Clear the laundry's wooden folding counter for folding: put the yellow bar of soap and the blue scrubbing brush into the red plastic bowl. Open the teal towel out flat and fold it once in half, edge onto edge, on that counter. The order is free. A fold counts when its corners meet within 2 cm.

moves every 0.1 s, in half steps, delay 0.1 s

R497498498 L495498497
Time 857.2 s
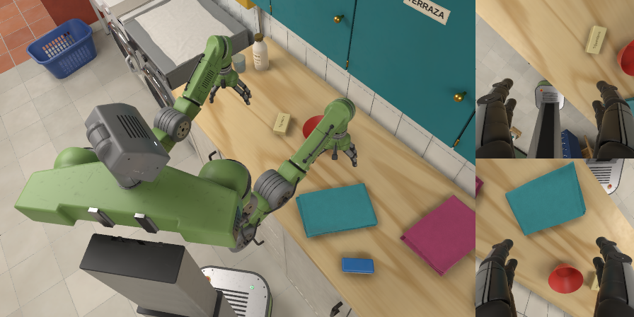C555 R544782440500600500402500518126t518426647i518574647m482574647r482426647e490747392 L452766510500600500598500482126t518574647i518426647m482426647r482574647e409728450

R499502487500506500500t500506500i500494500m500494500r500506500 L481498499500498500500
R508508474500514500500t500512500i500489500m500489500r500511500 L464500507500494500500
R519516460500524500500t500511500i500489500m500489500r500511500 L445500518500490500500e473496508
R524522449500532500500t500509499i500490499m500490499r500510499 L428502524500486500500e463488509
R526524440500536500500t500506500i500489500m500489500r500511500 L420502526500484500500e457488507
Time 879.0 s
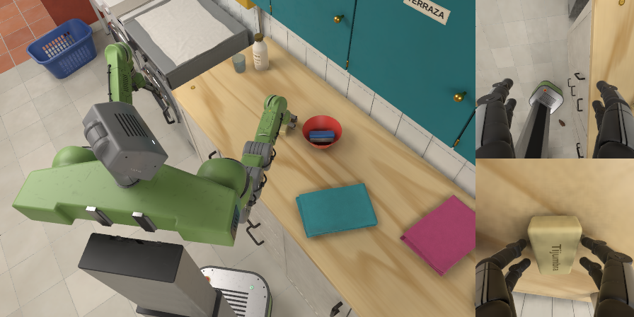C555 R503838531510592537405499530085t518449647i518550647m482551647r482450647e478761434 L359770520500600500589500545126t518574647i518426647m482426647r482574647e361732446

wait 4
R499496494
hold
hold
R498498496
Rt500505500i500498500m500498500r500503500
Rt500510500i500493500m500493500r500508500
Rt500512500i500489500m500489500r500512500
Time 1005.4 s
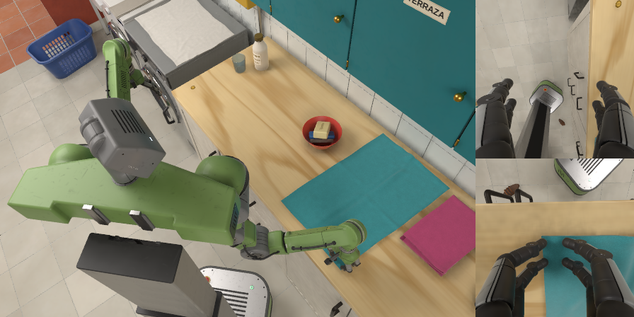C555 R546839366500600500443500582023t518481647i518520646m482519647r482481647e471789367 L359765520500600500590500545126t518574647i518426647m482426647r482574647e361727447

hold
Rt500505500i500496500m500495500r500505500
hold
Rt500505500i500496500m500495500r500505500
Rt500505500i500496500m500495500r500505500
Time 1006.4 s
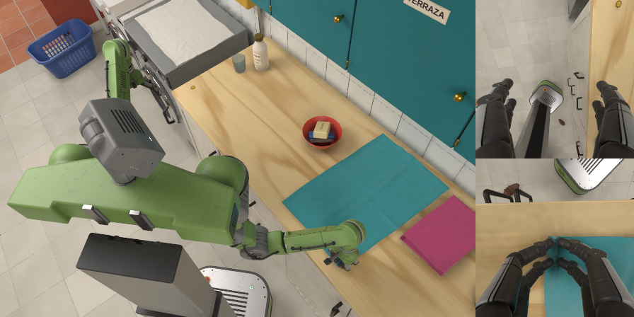C555 R546839366500600500443500582003t518492647i518512646m482510647r482491647e470790367 L359765520500600500589500545126t518574647i518426647m482426647r482574647e361727447

Rt500506500i500494500m500493500r500506500
Rt500507499i500493499m500495499r500507499
Rt500502498i500498499m500497498r500509498
Rt500508497i500491497m500489496r500510496
Rt500512495i500486494m500484493r500514493
Rt500512495i500485494m500482493r500515493
hold
Rm500483493
hold
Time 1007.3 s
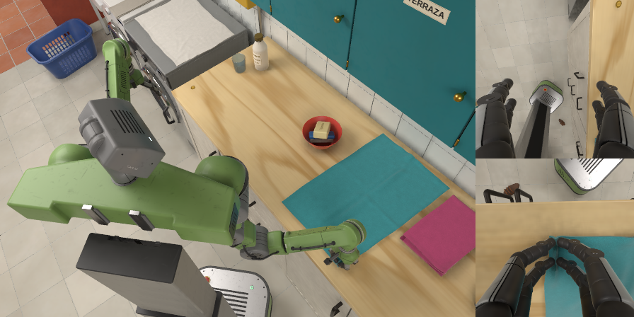C555 R546839366500600500443500582001t518494648i518512648m482510648r482493648e470790367 L359766520500600500590500545126t518574647i518426647m482426647r482574647e361727447

hold
R495492504
R492476512
R491460518r500515493
R490452522
R488454521
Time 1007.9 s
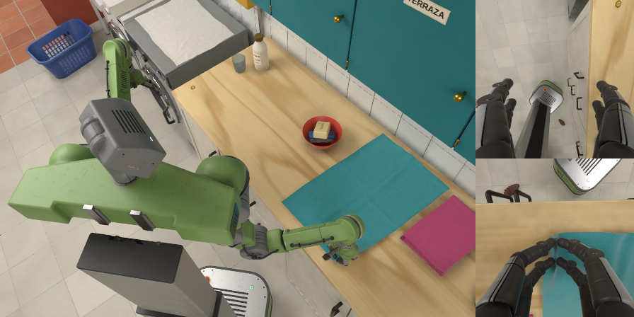C555 R545833369500600500443500582001t518494648i518512648m482510648r482492648e470789367 L359765520500600500590500545126t518574647i518426647m482426647r482574647e361727447

R489458517
R492470512
R496480507
hold
hold
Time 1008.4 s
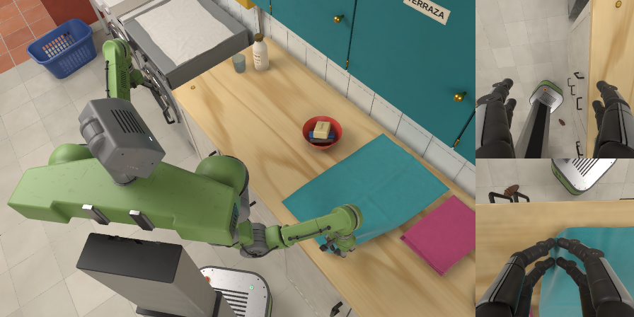C555 R543825373500600500443500582001t518494648i518512648m482510648r482492648e470787368 L359765520500600500589500545126t518574647i518426647m482426647r482574647e361727447

hold
hold
hold
hold
hold
hold
hold
hold
R498498499
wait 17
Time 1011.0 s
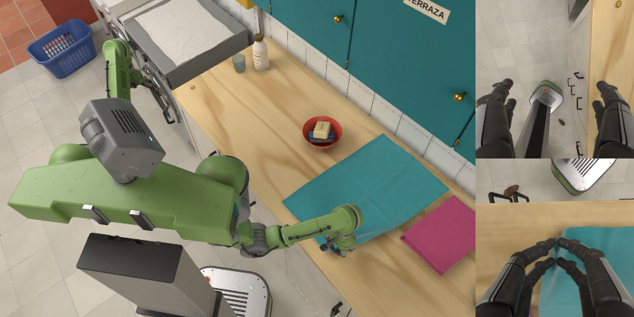C555 R543825373500600500443500582001t518494648i518512648m482509648r482492648e470787368 L359765520500600500590500545126t518574647i518426647m482426647r482574647e361727447

hold
hold
hold
hold
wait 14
R492490519501500498500
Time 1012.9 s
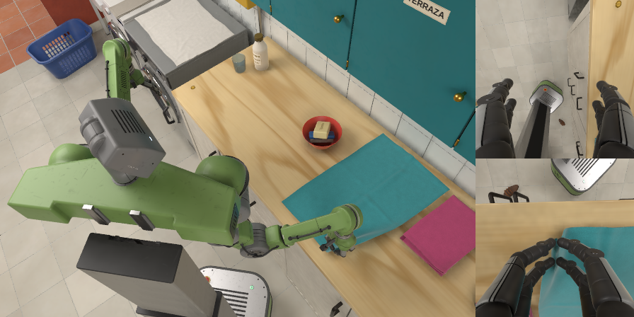C555 R543825373500600500443500582001t518495648i518511648m482509648r482492648e470787368 L359765520500600500590500545126t518574647i518426647m482426647r482574647e361727447

R483482544501500496500
R473474562502500494500
R466474573504500493500
R460476581503500495500
R456482584503500495500
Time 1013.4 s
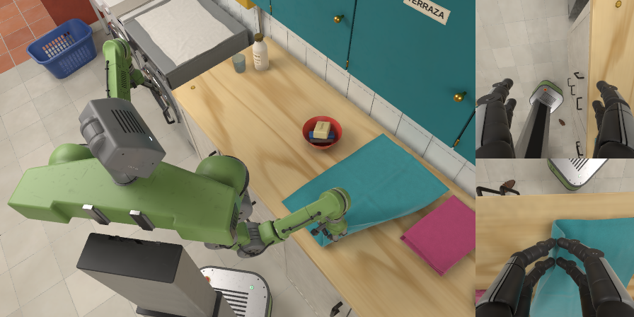C555 R538820386504600501443502582001t518495648i518511648m482509648r482492648e466786369 L359765520500600500590500545126t518574647i518426647m482426647r482574647e362727447

R452492583504500498500
R447502580504500501500
R441512574
R439520570504500505500 L499498497
R438528560
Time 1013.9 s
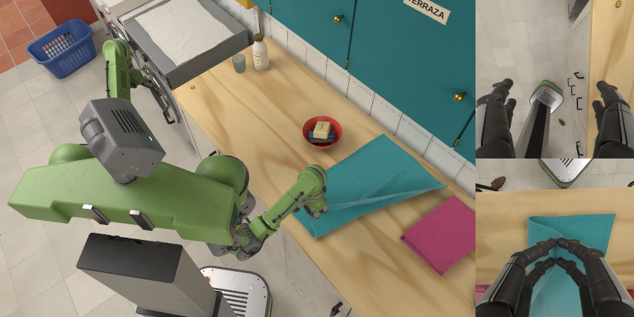C555 R524820409507600503444502583000t518495648i518511648m482509648r482492648e462788368 L359765520500600500590500545126t518574647i518426647m482426647r482574647e361727447

R439532551501500506500
R446534541498500506500
R454534532498498506500
R463532523498498506500
R472526517499500504500
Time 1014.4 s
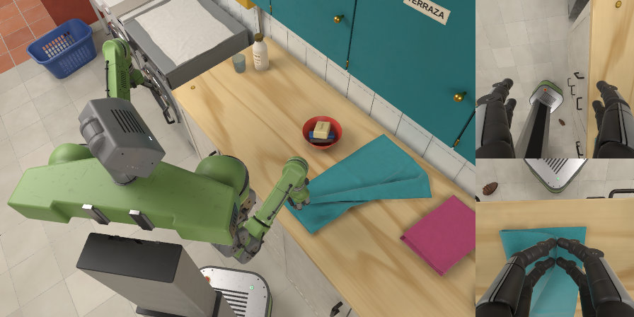C555 R509829422502600501443500582000t518496648i518511648m482509648r482492648e460791366 L359765520500600500589500545126t518574647i518426647m482426647r482574647e361727447

R481518511
R487512506499500502500
R492506502
hold
hold
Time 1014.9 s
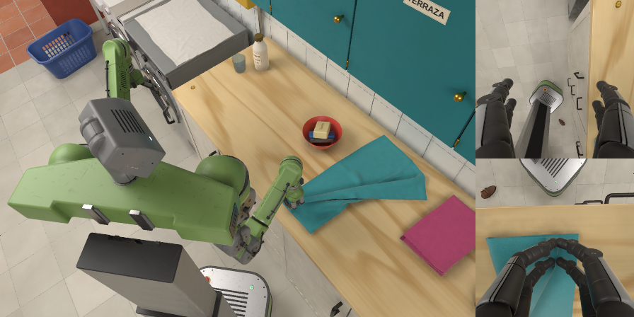C555 R505833424500600500443500582000t518498647i518509647m482509648r482492648e460791366 L359765520500600500589500545126t518574647i518426647m482426647r482574647e361727447

R501498498
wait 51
R493498503
R487498508
R485498512
R487498513
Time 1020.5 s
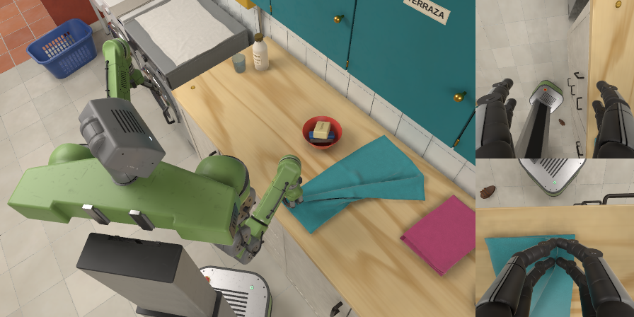C555 R504832426500600500443500582000t518498647i518509647m482509648r482492648e460791366 L359765520500600500590500545126t518574647i518426647m482426647r482574647e361727447

R489498509
R491498506
hold
hold
hold
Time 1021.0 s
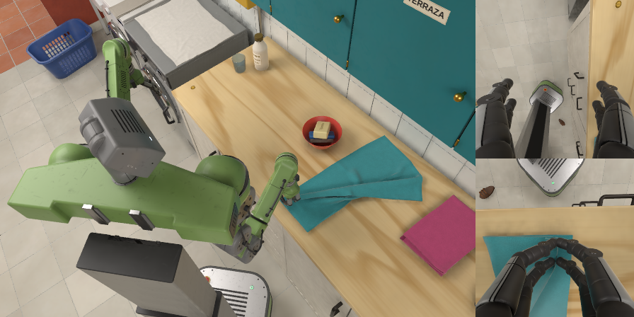C555 R502832428500600500443500582000t518498647i518509647m482509648r482492648e460791366 L359765520500600500590500545126t518574647i518426647m482426647r482574647e361727447

hold
hold
hold
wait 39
R497496501
R496494502
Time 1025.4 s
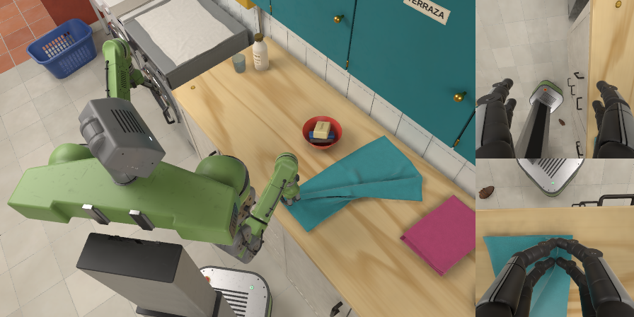C555 R502832428500600500443500582000t518498647i518509647m482509648r482492648e460791366 L359765520500600500590500545126t518574647i518426647m482426647r482574647e361727447

R495494504
R496494502
R496494502
R496494499
R498496499
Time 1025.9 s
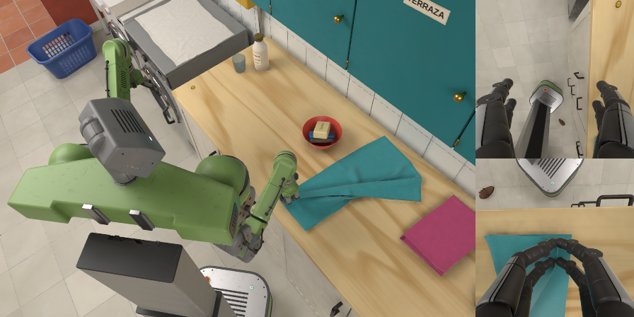C555 R501831429500600500443500582000t518498647i518509647m482509648r482492648e461791367 L359765520500600500590500545126t518574647i518426647m482426647r482574647e361727447

hold
hold
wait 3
Rt500502498i500494497m500490495r500508495
Rt500489500i500505499m500503498r500495498
Rt500481500i500514500m500513498r500486498
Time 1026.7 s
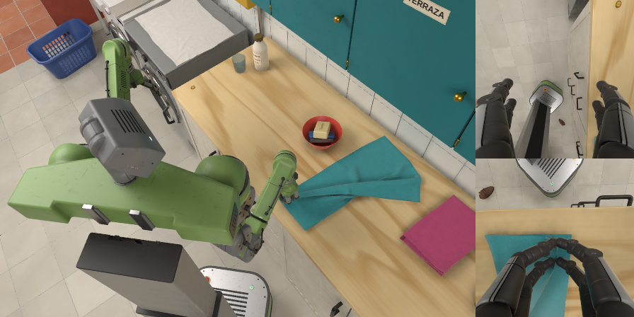C555 R501831429500600500443500582000t518496647i518509647m482509648r482491648e461791367 L359765520500600500590500545126t518574647i518426647m482426647r482574647e361727447

Rt500483500i500515500m500516499r500484499
Rt500489500
Ri500505500m500506500r500494500
Rr500499500
hold
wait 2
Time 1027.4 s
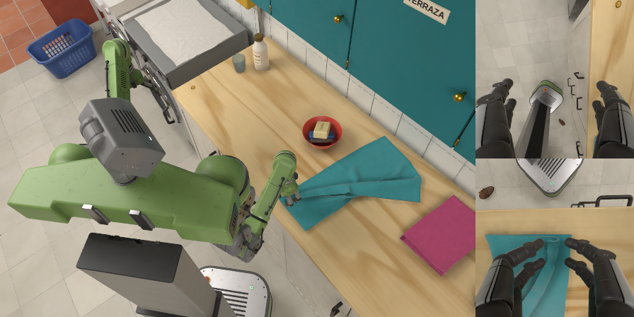C555 R501831429500600500443500582031t518476647i518524646m482524646r482476646e461791367 L359765520500600500589500545126t518574647i518426647m482426647r482574647e361727447

R512486501501500498500
R525472502502502497500
R545460501505506496500
R562456501505510496500t500503500i500498500m500498500r500502500
R580454498502514497500t500504500i500496500m500495500r500504500
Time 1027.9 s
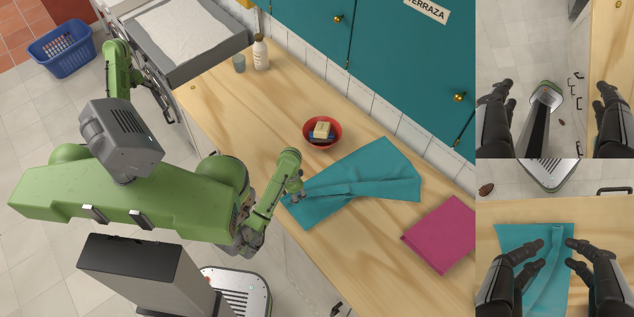C555 R508824430503600502445499584031t518476647i518524646m482524646r482476646e463790370 L359765520500600500590500545126t518574647i518426647m482426647r482574647e361727447

R592456496501518498500r500504500
R597456495501522498500t500504499i500495499m500495499r500505499
R600456495501524498500t500501500i500499500m500499500r500501500
R600458495501524496500
R600460495501526496500
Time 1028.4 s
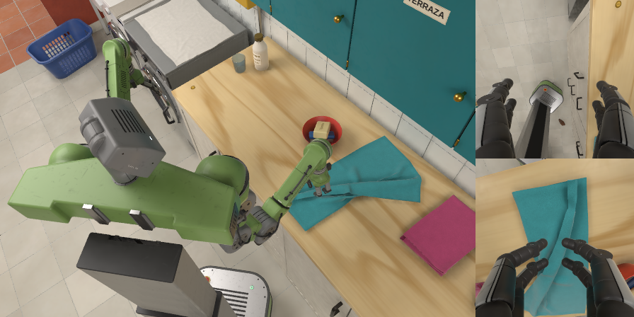C555 R533813429504600503462499592021t518481646i518519646m482519646r482481646e475783380 L359765520500600500590500545126t518574647i518426647m482426647r482574647e361727447

R600460495501526496500
R600460495502526494500
R600460495502528494500
R600462495502528494500
R601466493503526492500
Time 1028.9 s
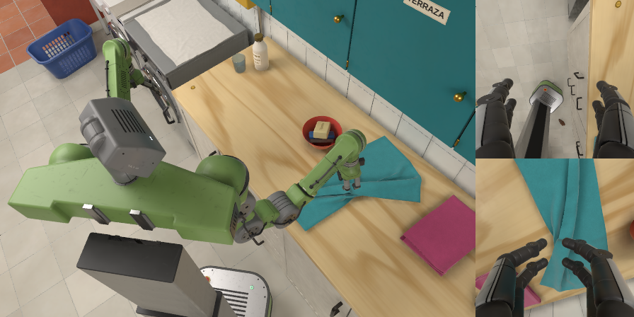C555 R557804428507600502483499598022t518481647i518519646m482519646r482481646e494775389 L359765520500600500590500545126t518574647i518426647m482426647r482574647e361727446

R601470493501526491500
R603474494499526490500
R603476494501526488500
R603480494502526487500
R600482495500524486500
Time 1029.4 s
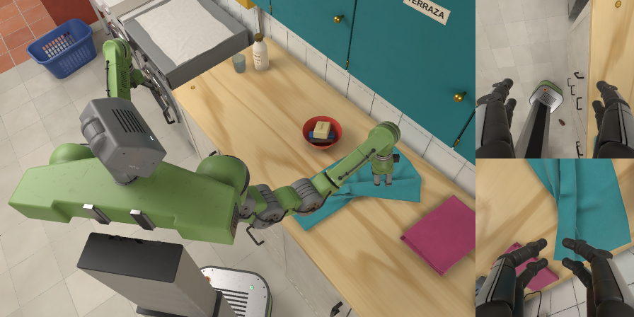C555 R588797426514599500509499600022t518481647i518519646m482519646r482480646e513766394 L359765520500600500590500545126t518574647i518426647m482426647r482574647e361727446

R596484497498522484500
R592488503498518484500
R580492506498516484500
R568492507497514486500
R549494506496508488500
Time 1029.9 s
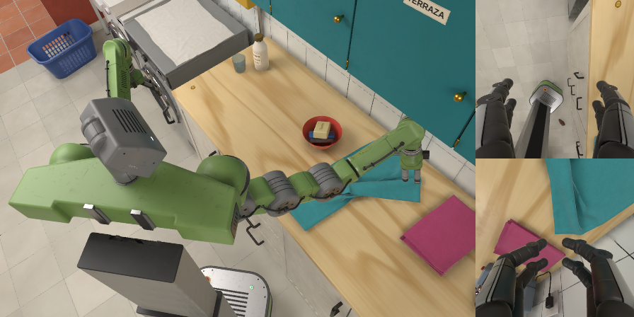C555 R612794426524597493527500596022t518481647i518519646m482520646r482480646e528750398 L359765520500600500589500545126t518574647i518426647m482426647r482574647e361727446

R530496506499504490500
R512498503
hold
hold
Re498482506
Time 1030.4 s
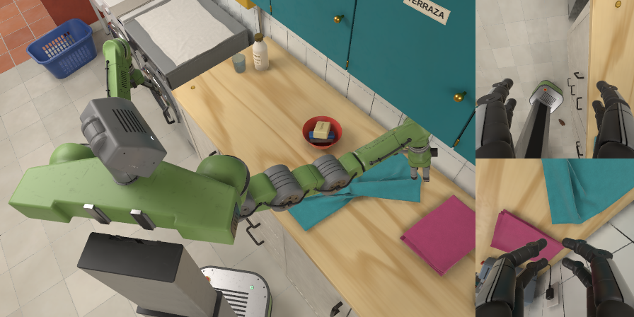C555 R619794427528596491530500596022t518481647i518519646m482520646r482480646e531742399 L359765520500600500589500545126t518574647i518426647m482426647r482574647e361727446

hold
hold
R494498498
Re498482506
hold
R496496499
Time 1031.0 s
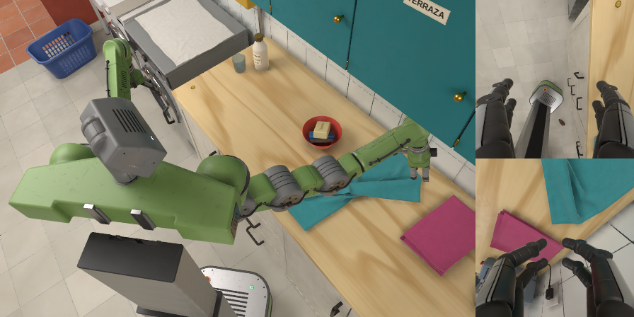C555 R619794427528596492529500596022t518481647i518519646m482520646r482480646e531743399 L359765520500600500590500545126t518574647i518426647m482426647r482574647e361727446

hold
hold
R497502498 L497502498
R497510498e501508503 L497512498e501512503
R497524498e501522503 L498526496e501526503
R497536498e501534503 L498538496e501540503
